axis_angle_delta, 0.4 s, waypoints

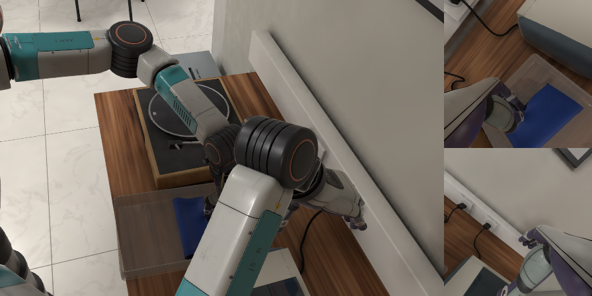R 573 -277 332, 0 0 -100, 100 0 0, 93, tips 15 -10 122, 21 103 119, 4 105 123, -13 105 119, -28 101 98. L 491 -38 31, -57 10 -82, -80 15 58, 0, tips 16 -44 119, 21 -58 122, 4 -57 122, -12 -56 120, -28 -58 108. Camera 288 -572 865, 26 64 -72, 95 -30 7

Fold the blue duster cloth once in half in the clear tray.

right position: 0.0 0.0 0.0
left position: 0.0 0.0 0.0; rotation: 0.64 -0.49 0.59 0.1; gripper: 1.9; thumb: -0.1 1.4 0.2; index: 0.0 -0.6 0.1; middle: 0.0 -0.8 0.1; ring: 0.0 -0.9 0.0; little: 0.0 -0.9 0.0
